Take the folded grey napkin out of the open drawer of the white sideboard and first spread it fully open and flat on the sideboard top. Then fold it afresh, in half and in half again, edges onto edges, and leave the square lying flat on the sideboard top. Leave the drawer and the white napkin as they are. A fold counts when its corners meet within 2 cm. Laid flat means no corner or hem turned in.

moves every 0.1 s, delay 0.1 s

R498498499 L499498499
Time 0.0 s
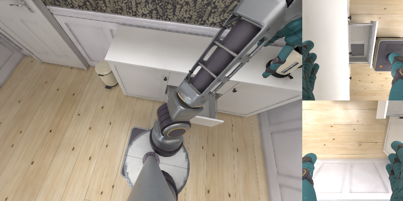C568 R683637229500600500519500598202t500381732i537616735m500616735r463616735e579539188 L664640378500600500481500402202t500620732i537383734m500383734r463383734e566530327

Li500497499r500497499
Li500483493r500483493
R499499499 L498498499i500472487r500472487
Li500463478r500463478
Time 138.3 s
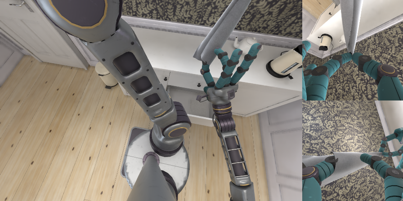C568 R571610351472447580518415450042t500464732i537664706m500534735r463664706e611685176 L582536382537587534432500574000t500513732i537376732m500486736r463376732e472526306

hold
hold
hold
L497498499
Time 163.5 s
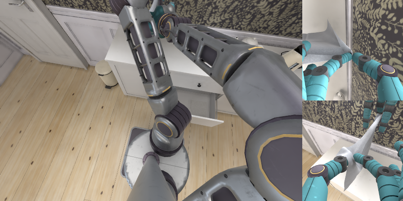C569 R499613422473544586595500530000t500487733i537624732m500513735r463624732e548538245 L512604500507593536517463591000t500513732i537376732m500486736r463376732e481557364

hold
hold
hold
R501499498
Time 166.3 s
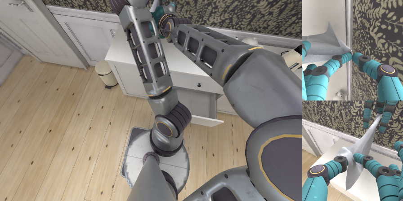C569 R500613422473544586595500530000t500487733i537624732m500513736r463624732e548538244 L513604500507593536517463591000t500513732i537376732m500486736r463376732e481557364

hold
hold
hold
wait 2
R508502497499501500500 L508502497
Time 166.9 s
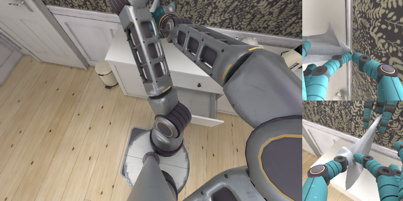C569 R500613422473544586595500530000t500487733i537624732m500513736r463624732e548538244 L513604500507593536517463591000t500513732i537376732m500486736r463376732e481557364

R517507495498502500500 L518507495499500500500
R527512493497503499500e512507501 L530513493498499500500
R534516492496504499500e515508500 L537517492498499500500
R540519491495505499500e517509500 L540519491498499501500
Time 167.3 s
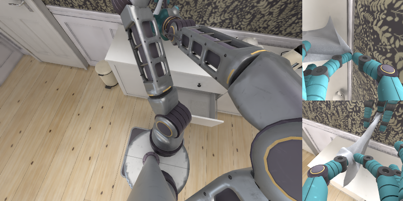C569 R507617421476546585596500527000t500487733i537624733m500513736r463624732e550538244 L522609498507594535516465592000t500513732i537376732m500486736r463376732e482557365

R540519491495504499500e520511500 L539518491498499500500
R536518492495504499500e516510502 L540518491498499500500
R535519492495504499500e514510502 L538519491497499500500
R535521492496504499500e512509503 L538521492498499499500
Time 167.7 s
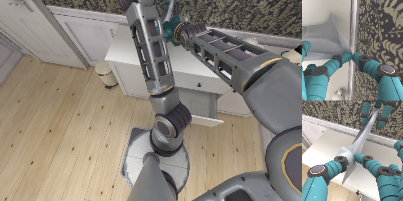C569 R524626418482553583598500521000t500487733i537624733m500513736r463624732e557541242 L538618495505595532514468594000t500513732i537376732m500486736r463376732e487557367

R533523493496503499500e513511504 L536523492498499499500
R532523493495503499500e512511506 L535524492498500499500
R532523493494504499500e510512507 L535525492498500500500
R531524493493505499500e509512509 L533526492498500500500
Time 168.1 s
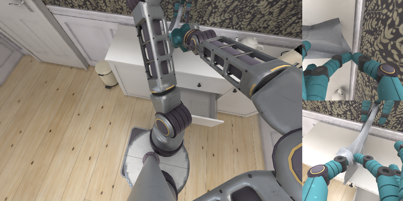C569 R539637415487558580599500516000t500487733i537624733m500513736r463624732e562544242 L554630492505596528512471595000t500513732i537376732m500486736r463376732e493559371

R530525494492505500500e508514511 L533526492497501500500
R529524495492504499500e507514513 L532526493
R528526494491504499500e506515514 L532528493498501500500
R528526494492505499500 L531528493498501500500
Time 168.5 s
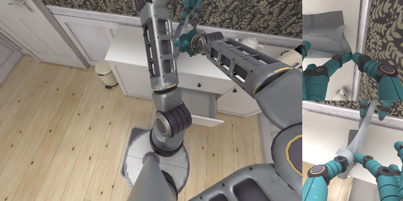C569 R552649413492567573599501510000t500487733i537624733m500513736r463624732e566549244 L569642489504597525513475596000t500513732i537376732m500486736r463376732e499564376

R527526494492504499500 L530529493498501500500
R527527495493504499500 L530528493498501500500
R528526495493504499500 L531529493498501499500
R528527494493504499500e503517517 L531529494498501500500
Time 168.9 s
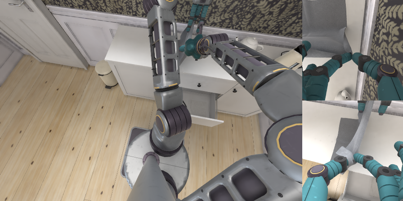C569 R565661410496575566600502504000t500487733i537624733m500513736r463624732e570555248 L582655487503598521514479597000t500513732i537376732m500486736r463376732e507570382

R528527494493504499500 L530529494498501500500
R528526495492505499500 L530528493498501500500
R528527495491505499500 L530528493498501500500
R526526495492505499500 L531528493498501500500
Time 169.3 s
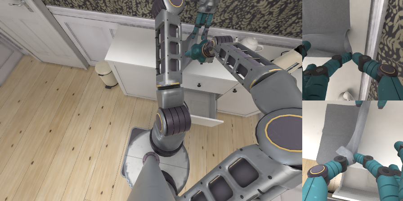C569 R577674408499583556600502498000t500487733i537624733m500513736r463624732e573562253 L596669484503599516515483597000t500513732i537376732m500486736r463376732e515579387

R527526495492505498500 L531529494498501500500
R528526495492505498500e498525521 L530529493498501500500
R527526495494504499500e500526520 L530529493
R527525495495503500500 L531528494499500500500
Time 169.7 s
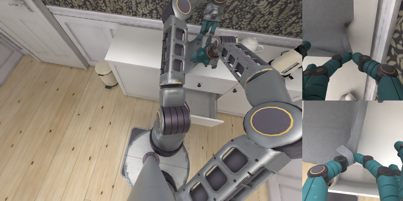C569 R590687406503589546600501491000t500487733i537624733m500513736r463624732e574572259 L610683482502599512517488598000t500513732i537376732m500486736r463376732e527589392

R529523495495504499500 L531527493498501500500
R530523495494505499500e508537516 L532527493498501500500
R527523495493504500500e505540518 L530528494498501500500
R524520495494504500500e500536519 L527523494498501500500
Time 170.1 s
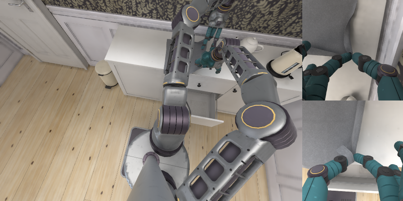C569 R603698404504593537599501486000t500487733i537624733m500513736r463624732e578584264 L624696479501600507518493598000t500513732i537376732m500486736r463376732e540601394

R518515497496503499500e496528517 L520518495
R512509497497503499500 L513511496500500500500
R507504498 L507505497
R502501498 L503501498
